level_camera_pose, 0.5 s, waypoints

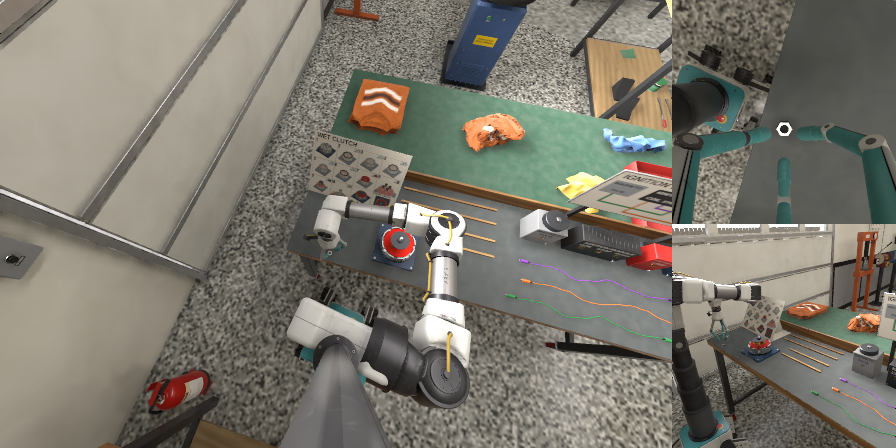R -28 1061 307, 1 100 0, 48 0 88, 34, tips 0 -23 199, 20 11 199, -21 12 199. Base. Camera 1120, 0 93 37, 100 0 0
R493765327501600500548500588034t500500500i500500500m500500500 B500500500

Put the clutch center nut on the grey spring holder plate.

R492777326500600500548500588034i500499500
